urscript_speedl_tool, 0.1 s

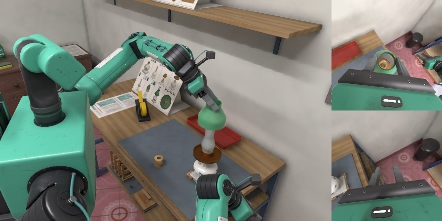R 268 653 491, 67 71 21, 29 0 -96, 37. L 175 437 772, 66 75 -7, -10 0 -100, 54. Camera 821, 1 52 85, 100 -1 0

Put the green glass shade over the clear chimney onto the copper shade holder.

speedl(in_tool([0.000, 0.000, 0.000, 0.00, 0.00, 0.00]), a=5) # right
rq_move(169) # right
speedl(in_tool([-0.026, -0.003, 0.025, 0.00, 0.00, 0.00]), a=5) # left
rq_move(144) # left
